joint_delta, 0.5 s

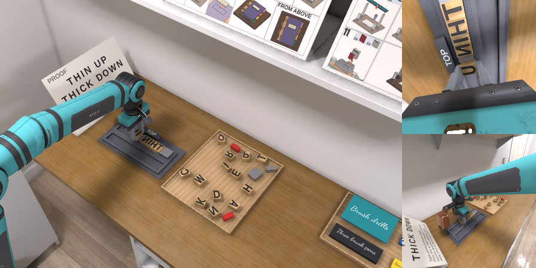R joints 1 8 99 0 73 -87, 732 -11 39, 0 0 -100, -100 7 0, 33. Base. Camera 13 -716 1137, 57 34 -75, 52 -85 1

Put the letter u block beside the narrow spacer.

R500502497500501500495 B500500500
